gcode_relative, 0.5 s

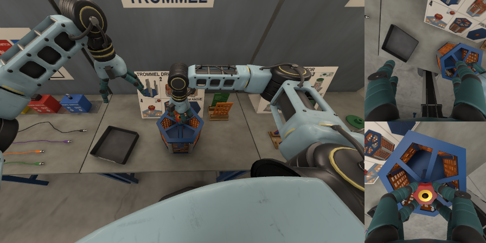R 438 -122 230, 0 0 -100, -89 -46 0, 21, tips 19 -19 130, 19 19 130, -19 18 130, -19 -18 130. L 515 68 377, 0 0 -100, 0 -100 0, 112, tips 19 66 131, 19 -66 131, -19 -66 131, -19 66 131. Base. Camera 123 -24 693, 52 -18 -83, -33 -94 0

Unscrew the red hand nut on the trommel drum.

T1 G91 G1 X-0.3 Y-0.1 Z0.2 A0.0 B0.2 C8.0 S6.6
T1 M100 (thumb) 0.7 -12.1 5.4
T1 M100 (index) 0.5 21.3 10.5
T1 M100 (middle) 0.5 20.2 10.5
T1 M100 (ring) 0.5 -19.2 10.5
